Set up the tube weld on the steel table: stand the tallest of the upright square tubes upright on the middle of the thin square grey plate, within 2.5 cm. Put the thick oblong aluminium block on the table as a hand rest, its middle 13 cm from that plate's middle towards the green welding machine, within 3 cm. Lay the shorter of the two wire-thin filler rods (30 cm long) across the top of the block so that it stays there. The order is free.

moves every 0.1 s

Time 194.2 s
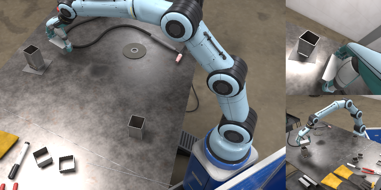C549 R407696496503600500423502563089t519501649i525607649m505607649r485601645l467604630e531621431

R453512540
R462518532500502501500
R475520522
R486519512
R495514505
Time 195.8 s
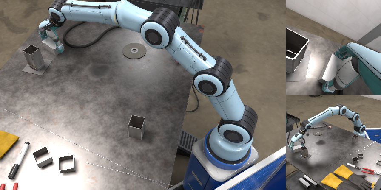C549 R394708507503600500424502565089t519501649i525607649m505607649r485601645l467604630e516636441

R501504501
R501503500
hold
R500498500500500500500
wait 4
Rt500536498r501499500
R500500500t500527500i500483500m500490499r500499500
R500499500t500509501i500494500m500496500
Rt500499500i500501500m500501500r500501500
R501498500l500501500
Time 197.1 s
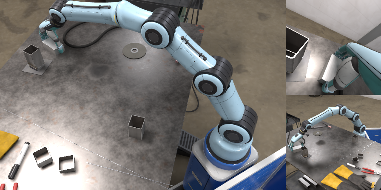C549 R394708507502600501424501565092t518499648i525608649m505608649r485600645l467604630e516636441

R501497500i500501500m500501500r500502500l500502500
R501492500t500500501i500501500m500501500r500502500
R500485500t500498500i500503500m500503500r500504500l500502500
R500474500t500493500i499508500m500509500r500510500l501504499
R500466500t500490498i499512500m500512500r501515500l500509497
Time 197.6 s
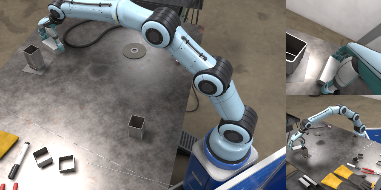C549 R395704507502600501424501565099t518496649i525612649m505613649r485606645l467608629e517636441

R500466499i500511499m500511500r500517500l500513494
R500472499r500511500l499511495
R500482499r500507500l499508496
Ri500503499
hold
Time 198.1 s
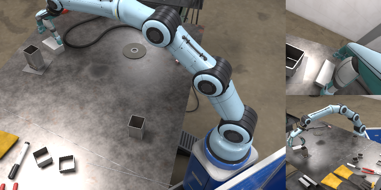C549 R395694507502600500424501565114t518488647i525619650m505623649r485624645l466622623e517634440

hold
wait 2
Rm500499500
Ri498503499m500482499r500491501l500498501
Ri496504498m500452484r500456494l502476507
Ri494503498m502436457r501432468l507440497
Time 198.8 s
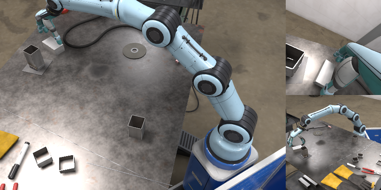C549 R394694507502600500424501565100t518488647i522621649m505589642r485596644l468608628e517634440

Rt500499500i495502499m503449444r503437439l509427465
Rm503476457r500466445l506451443
Rm501494480r501491470l501484454
Rm500499494l500501478
Rr501500497l501501495
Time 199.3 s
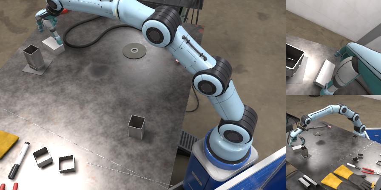C549 R394694507502600501424501565083t518487647i518624648m507552589r488546584l474547573e517634440

R500496500t500504501i500497501r500501494l501500497
R500490501t500507501i500493501m500500499
R503483495t500510501i500490501r500501497
R508478483t500510500i500489500
R516479467500498500500t500510500i500490500
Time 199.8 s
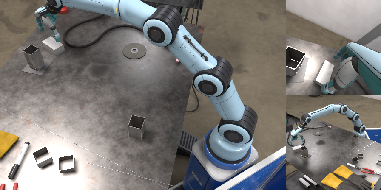C549 R396689504502600500424501565065t518499648i518611649m507552588r488548579l475547571e518633439

R523485451500494500500t500511500i500490500
R528494441500489499500t500511500i500490498
R530501437500483499500t500510496i500489492
R530505438500479499500t500511489i500489486
R528507441500477500500t500510484i501490483
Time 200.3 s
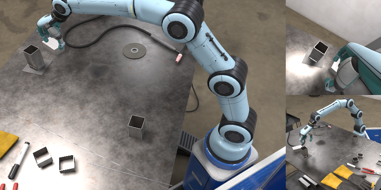C549 R405687484502600502415501552041t519514644i518594641m507552588r488548579l475547571e532620428

R527507444499476500500t500507487i501491488
R526507445499476500500t501506490i502491494
R526507446499475499500t501507495i501490499
R526506447499475500500t501509497i501490500
R527506447499475500500t501509499i501489500
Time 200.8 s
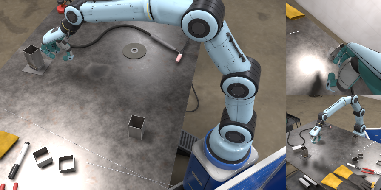C549 R416690460502600503402501519019t520528629i520578630m507552588r488548579l475547571e545612420

R527505445499475500500i501495500
R527506445499475499500t501506500i501495500
R526507445499475499500t500507500i500496500
R526507446499475499500t500508500
R525508446499475500500t500501498i501495498m500500499r500500499l500500499
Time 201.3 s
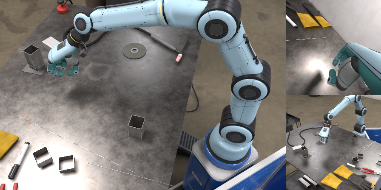C549 R426693439501600504401502486005t521539629i521571630m507552588r488548579l475547571e554608414

R525508447499475500500t500497499i500499499m500500501r500501500l500499500
R524507447498475500500t500499500m500500501l500500501
R524507446498475499500t500503501l500500501
R525507446499475499500
R526508445499475499500t500502499i500498500
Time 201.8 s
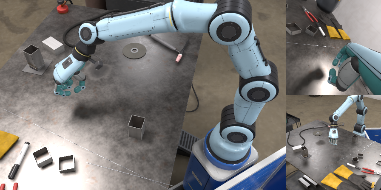C549 R435696418501600504411502454003t521540628i522570629m507551589r488548579l474546571e561607409

R527508445499475500500t501508496i502492497m500500497r500500497l501500497
R527508445499475500500t500501500i500500501m500501500r500499500l501500500
R526507445499475500500t500501501
R526507445499475499500i499505502m500500502l500500501
R525507445499475499500
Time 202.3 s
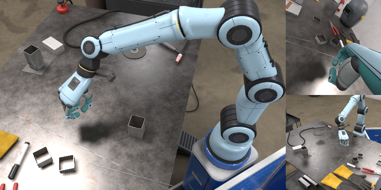C549 R445699396499600504431502428001t521542628i522570630m508552589r488547579l475546571e565606405

R525506446499475499500
R524507445499475499500
R525508444499475499500
R526509441499476499500
R528510439499478499500
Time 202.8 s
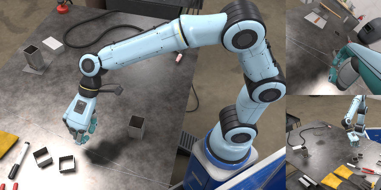C549 R455702374499600504458503409001t521542628i522570630m508552589r488547579l475546571e566607401

R528511438499482500500
R526514444499487500500
R522518453499492500500
R516521466
R509520480
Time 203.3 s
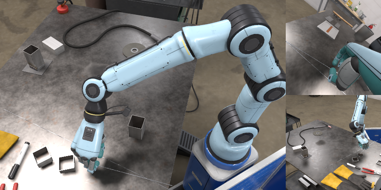C549 R464708355498600503472503404001t521542628i522570630m508552589r488547579l475546571e567607397

R504515491
hold
hold
hold
hold
R500501500
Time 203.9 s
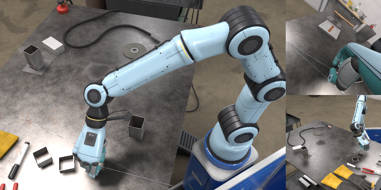C549 R464711354498600503472502404001t521542628i522570630m508552589r488547579l475546571e566608397

R500506500
R500512500
R500512500
R500508500
R500504500499499500500
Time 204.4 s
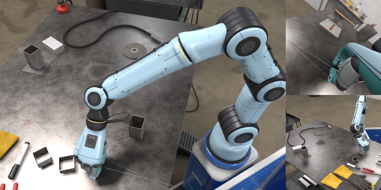C549 R464715354498600503472502404001t521542628i522570630m508552589r488547579l475546571e565608397

R500503500
hold
R500501500500500500500
hold
Ri499500500
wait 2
Rt500504500i500497501
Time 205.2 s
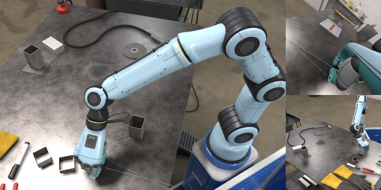C549 R464715354498600502473501404001t521542628i522570629m508552589r488547579l475546571e564609397

R500501500t500505500i501496501
hold
Rt500504500i501495500
Rt500504500i500495500
hold
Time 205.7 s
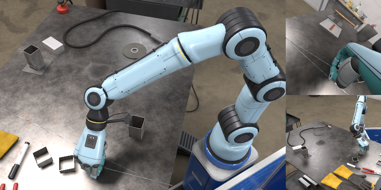C549 R464715354498600502473501404000t521548628i523563630m508551589r488547579l475546571e564609397

Rt500502498i500498499m500500499r500501499
Rt500503497i500497498m500500496r500500496l500500497
Rl501500497
Rt501504498m500500496r500500496l501501497
Rm500500496r500500496l501501497
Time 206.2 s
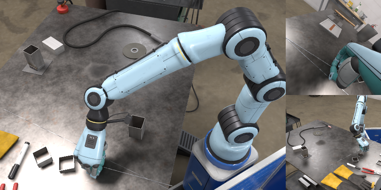C549 R464715354498600502473501404000t521548628i522563629m508552585r488547575l475547568e564609397

Rm500500496
Rm500500496r500500497l500500497
R500499500m500500496r500501497l500500497
R501498500l500501497
R501495500m500501497
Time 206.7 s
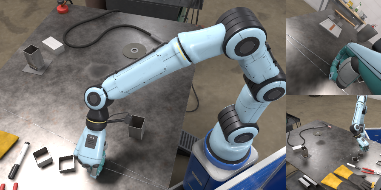C549 R464715354499600502473502404000t521549627i522563629m508552578r489548570l475548563e564609397

R500490500r499501498l500501499
R500484500r499502499
R500479500t500503499
R500474500r500501499
R500469500
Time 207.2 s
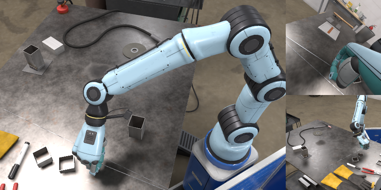C549 R464708354498600502473501404000t521549628i522563629m508553577r488550569l474549562e567607397

R500469500
R500473499
R500480499
hold
hold
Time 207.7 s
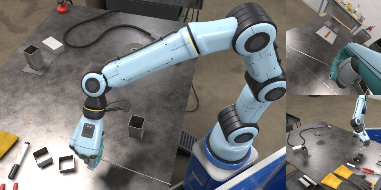C549 R464700353498600502473501404000t521549628i522563629m508553577r488550568l474549562e570606397

hold
hold
hold
R500495501
R500489501
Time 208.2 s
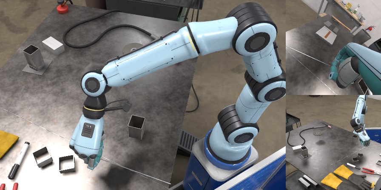C549 R464699354498600502473502404000t521549628i522563629m508553577r488550568l474549562e570606397

R499478503
R498468507
R493463521500502499500
R488464538500505499500
R483474554500510499500
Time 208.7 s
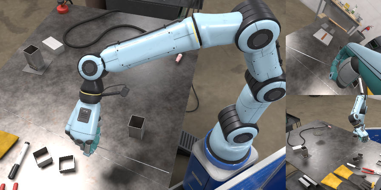C549 R463688359499600502471501404000t521549628i522563629m508553577r488550568l474549562e572604398

R480484563500515498500
R480492564500520498500
R481495562500523498500
R481496558499524498500
R481497555499525498500
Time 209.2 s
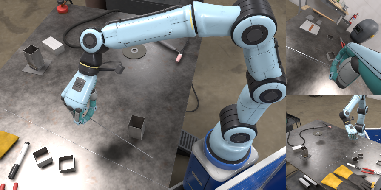C549 R456683383502600500448501414000t521549628i522563629m508553577r488550568l474549562e572604402

R481498554499525498500
R482498553500525498500
R482498553500525498500
R483498553499525498500
R483497554499525499500
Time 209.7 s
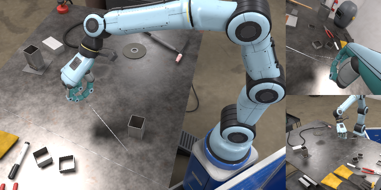C549 R448682405505600497421502439000t521549628i522563629m508553577r488550568l474549562e571604406

R484497554499525499500
R483497554499525499500
R483498554499525499500
R482498553499526499500
R483497553499526500500
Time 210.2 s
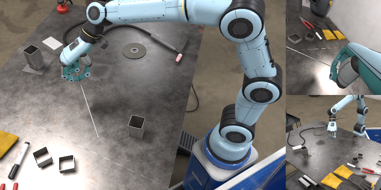C549 R443681424505600493406502465000t521549628i522563629m508553577r488550568l474549562e568604409

R483497552499526500500
R484497552499525500500
R484498552498525500500
R484498552498525500500
R484498554499525500500
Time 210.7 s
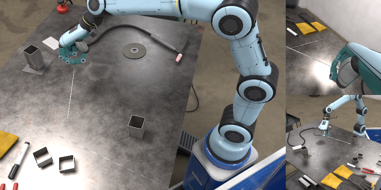C549 R436680446502599488400502502000t521549628i522563629m508553577r488550568l474549562e564605413

R484496554499525501500
R484495555499525501500
R484496553499525501500
R484496553499525501500
R484497551499525501500
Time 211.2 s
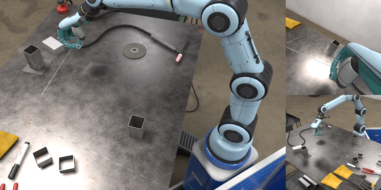C549 R430679465498599486405502531000t521549628i522563629m508553577r488550568l474549562e559607419

R484496552499526501500
R484496552499526502500
R484497552499526502500
R484497552499525502500
R483497552499525502500
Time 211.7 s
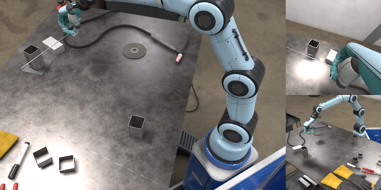C549 R424677488490598485423502564000t521549628i522563629m508553577r488550568l474549562e551610425

R483497553499525502500
R482498557499525502500
R482500560500524502500
R482512559500520502500
R483525553500515501500
